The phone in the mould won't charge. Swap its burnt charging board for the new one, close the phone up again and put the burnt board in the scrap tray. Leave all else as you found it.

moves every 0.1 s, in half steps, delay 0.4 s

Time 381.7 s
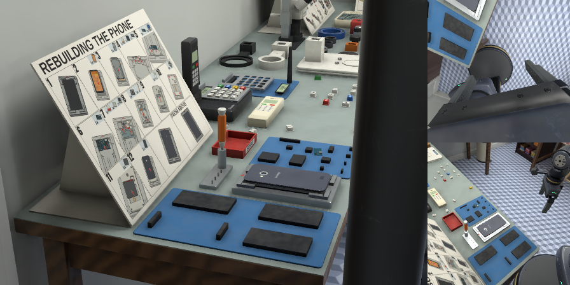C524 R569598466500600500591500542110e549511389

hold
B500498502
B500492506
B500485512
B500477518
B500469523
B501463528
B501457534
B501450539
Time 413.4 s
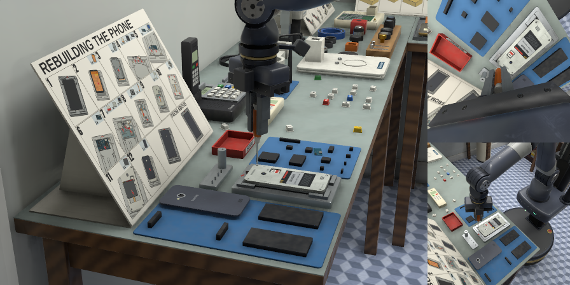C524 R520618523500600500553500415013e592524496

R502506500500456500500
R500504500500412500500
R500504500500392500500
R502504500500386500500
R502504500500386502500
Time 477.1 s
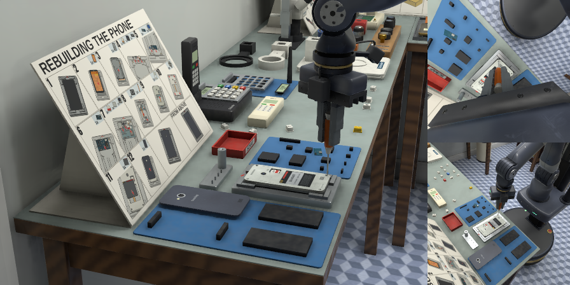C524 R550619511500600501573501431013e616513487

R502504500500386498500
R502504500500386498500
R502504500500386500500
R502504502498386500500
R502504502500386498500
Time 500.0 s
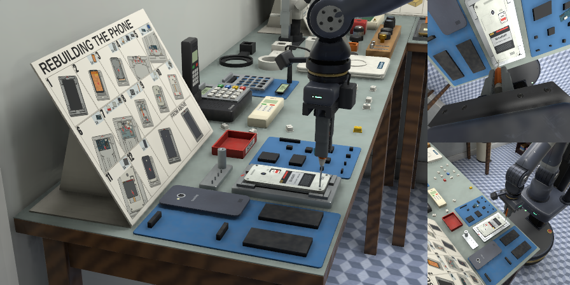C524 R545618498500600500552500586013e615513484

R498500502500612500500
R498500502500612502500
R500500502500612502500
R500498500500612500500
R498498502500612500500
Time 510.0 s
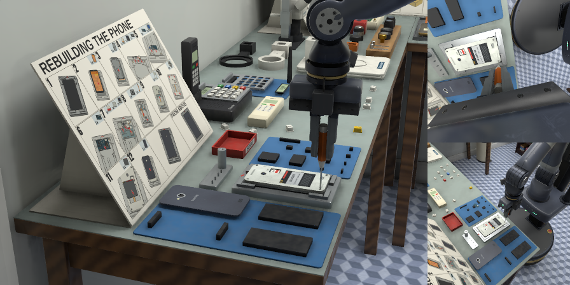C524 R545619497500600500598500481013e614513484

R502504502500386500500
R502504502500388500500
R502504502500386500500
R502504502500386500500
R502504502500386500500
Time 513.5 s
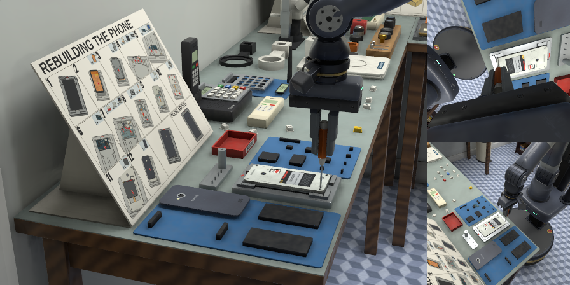C524 R545618499500600500410500543013e614513484

R502500498498610502500
R502498498500610502500
R500498498500612500500
R498498498500612500500
R498500500498610500500
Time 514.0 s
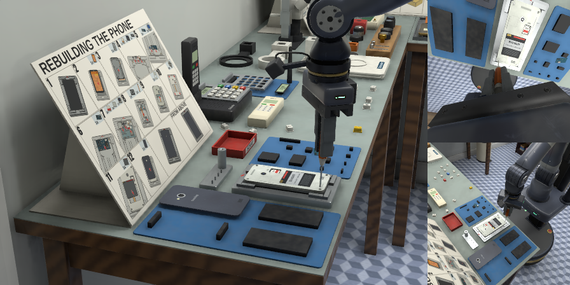C524 R546618498500600500492500600013e615513484

R500500500498610500500
R500500500500612500500
R498498500500610500500
R498498500500612500500
R498498502500610500500
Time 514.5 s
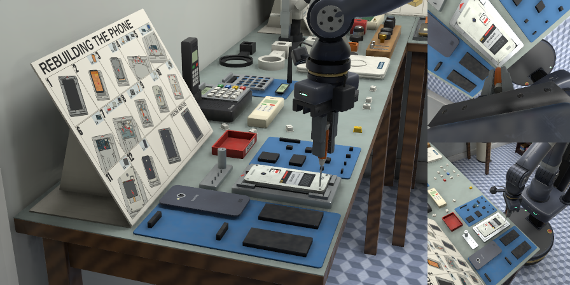C524 R545618497500600500582500558013e615513484

R500500502500612500500
R500500502500612500500
R500500502500610500500
R498498502500610500500
R500500502500604500500
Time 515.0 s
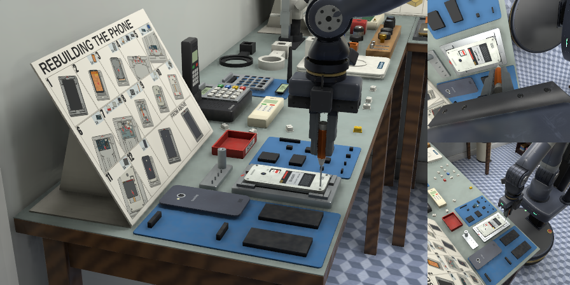C524 R544618498500600500591500458013e614513484

R502506502500566500500
R502510502500516500500
R502506500500458500500
R502504500500412502500
R502504500500390502500
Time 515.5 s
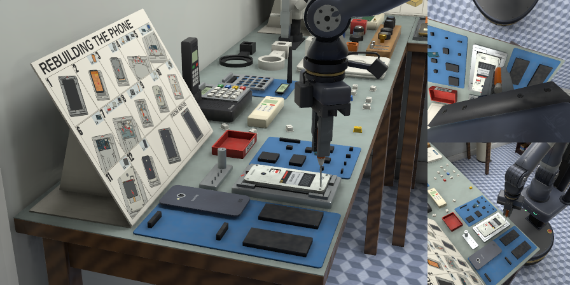C524 R544618498500600500511500401013e614513484

R502504500500386500500
R502504498502386500500
R502504498500386500500
R502506500500386500500
R502506500500388500500
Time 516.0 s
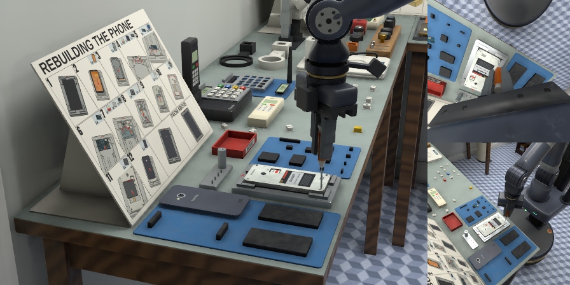C524 R544619498500600500551500414013e614513484

R502504500500386500500
R502504502498386500500
R502504502498386500500
R502504502500386500500
R502504502500386500500
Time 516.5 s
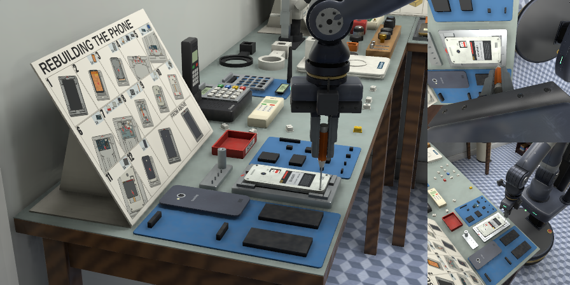C524 R545619497500600501600500502013e614513484

R502504502500386500500
R502504502500386500500
R500504502500386500500
R500504502500386500500
R500504502500386500500
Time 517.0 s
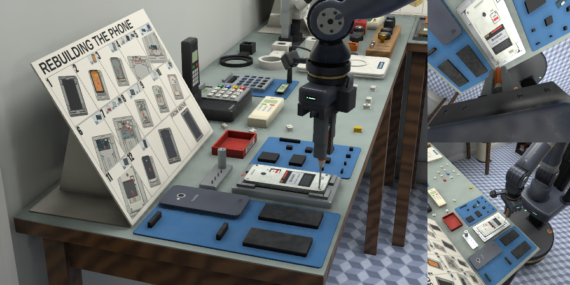C524 R545619498500600500549500587013e614513484

R500504502500386500500
R500504502500386500500
R502504502500386500500
R502504500502388500500
R502504500502386498500
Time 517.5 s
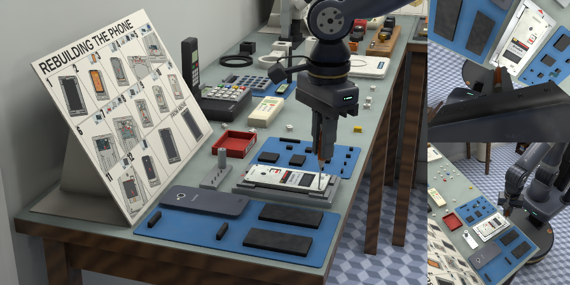C524 R545619498499600500449499586013e614513484

R500504500502384498500
R500504500500388498500
R502504500500388500500
R502504500500386500500
R502504500502394500500
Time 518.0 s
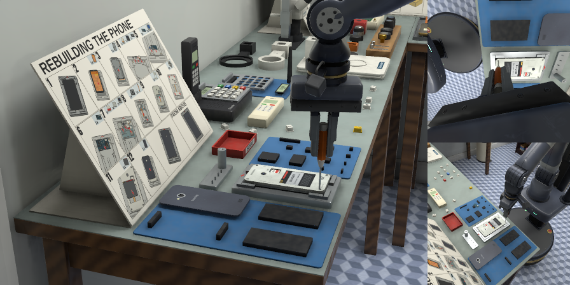C524 R545619499499600500400499498013e614513484

R502504502502434500500
hold
R502504502502494498500
hold
R502504502500498500500
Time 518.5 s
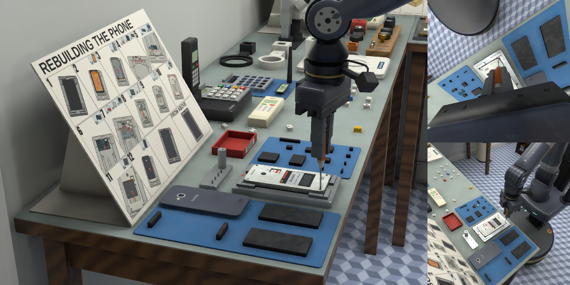C524 R544619498499600499450499414013e614514484

hold
hold
R502498502
R502494502502506500500
R502494502500546500500
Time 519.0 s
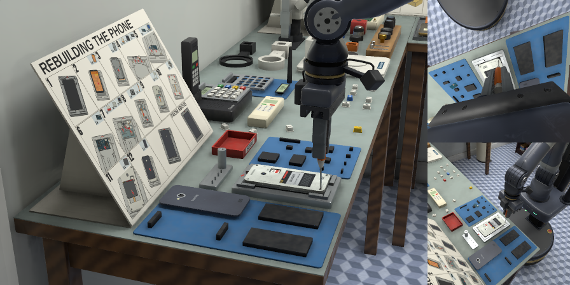C524 R544619498500600500459499409013e614514484

R502498502500588500500
R502500502500608500500
R502500502500612500500
R502498502500610500500
R504498501500610500500
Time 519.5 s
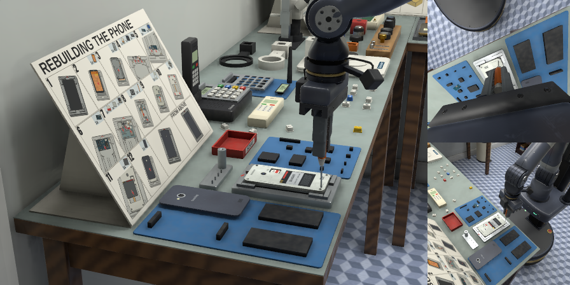C524 R544618499499600500447500415013e614513484

R504498499498612500500
R504500499498610500500
R502500500500610500500
R502500500500612500500
R504498499500612500500
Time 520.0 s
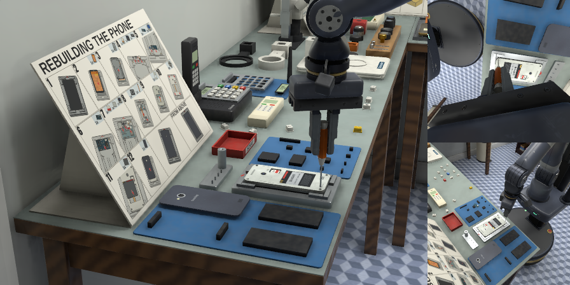C524 R545618499500600500400500502013e615513484

R504498499500610500500
R502500498498610500500
R500500498498610500500
R500498498500610500500
R500498498500612500500
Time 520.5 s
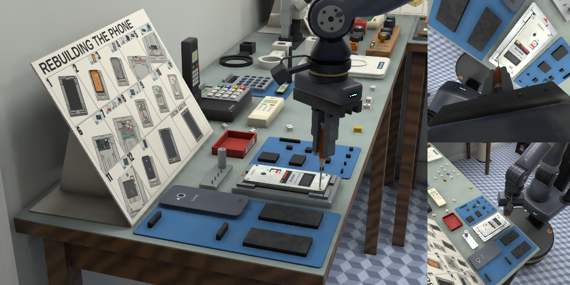C524 R546618498500600500452499588013e615513484

R500500498500610500500
R500500498498610500500
R498500498498610500500
R498500500500612500500
R500500500500610500500
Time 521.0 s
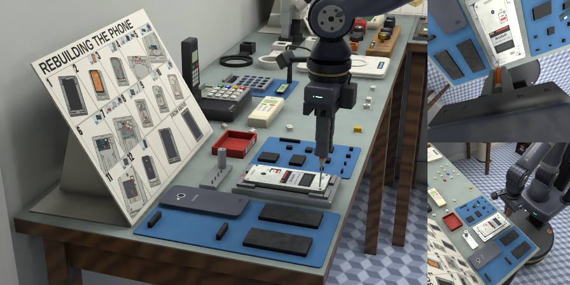C524 R545618498500600500552500585013e615513484

R500498500500610500500
R498498502500610500500
R498500502500612500500
R498500502500612500500
R498500502500612500500
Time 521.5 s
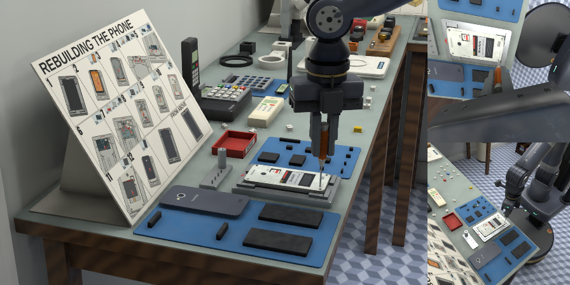C524 R545618497500600500600500498013e614513484

R499500504500612500500
R501500504500602500500
R500504502500564500500
R502508500500516500500
R502506500500458500500
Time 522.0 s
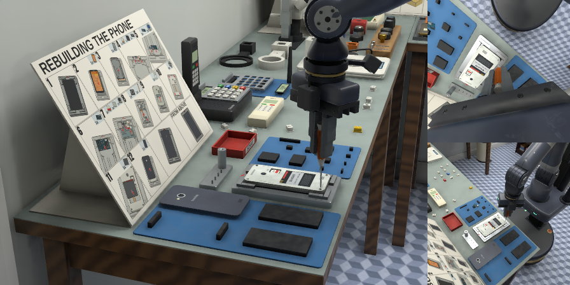C524 R544618498500600500548500412013e614513484

R502506500500412500500
R504506499500392500500
R504504499500386500500
R504504499500388500500
R504504499502386500500
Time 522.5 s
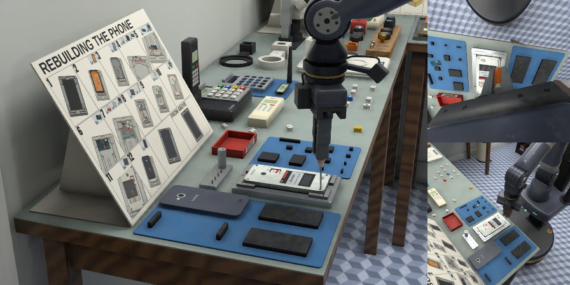C524 R544619498500600500515500401013e613514484

R504504499502386500500
R504506499500388500500
R504504501500386500500
R504504501500386500500
R505504503500386500500
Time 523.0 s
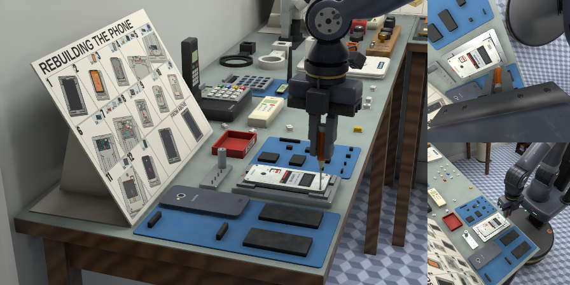C524 R544619497500600500592500461013e614513484

R505504503500386500500
R505504503500386500500
R503504504502386500500
R503504504502386500500
R501504504502386500500
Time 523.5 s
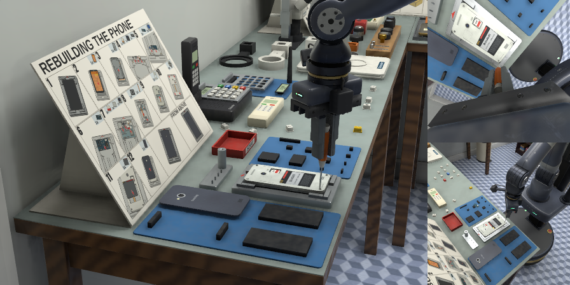C524 R545619497500600500580500560013e615513484

R500504502502388498500
R500504502502388498500
R500504502500386500500
R501504504500388500500
R498504502500386500500
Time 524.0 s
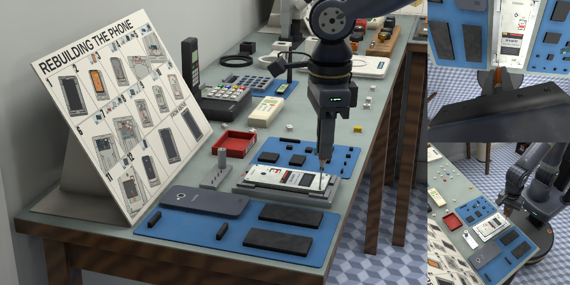C524 R546619498499600500487500599013e615513484

R498506502500386500500
R498506502500386500500
R500504500500386500500
R500504500502388500500
R500506498502388500500
